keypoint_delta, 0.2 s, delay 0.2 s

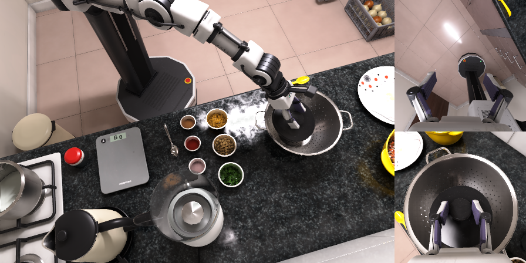R 265 746 360, 57 77 -29, -45 0 -90, 51. L 217 443 902, 0 100 0, -50 0 -87, 96. Camera 872, -7 92 39, 100 7 0

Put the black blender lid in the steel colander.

R500543499492500482510500518 L500500500
